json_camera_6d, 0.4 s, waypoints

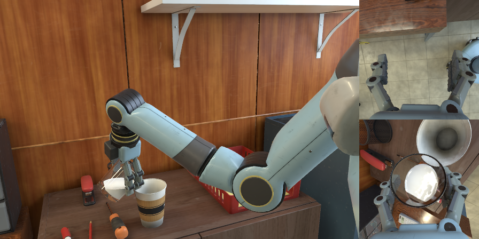R -146 157 781, -12 80 58, 62 52 -58, 77. L -368 300 276, -10 77 63, 97 -6 23, 104. Camera 489, -3 -97 -25
{"right": {"position": [-0.146, 0.157, 0.781], "rotation": [0.772, -0.293, 0.564, 0.624, 0.521, -0.583], "gripper": 0.077}, "left": {"position": [-0.368, 0.300, 0.276], "rotation": [-0.213, -0.636, 0.742, 0.971, -0.057, 0.230], "gripper": 0.104}}

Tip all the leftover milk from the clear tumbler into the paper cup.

{"right": {"position": [-0.141, 0.152, 0.780], "rotation": [0.782, -0.122, 0.611, 0.555, 0.583, -0.594], "gripper": 0.055}, "left": {"position": [-0.367, 0.300, 0.275], "rotation": [-0.213, -0.636, 0.742, 0.971, -0.055, 0.231], "gripper": 0.104}}
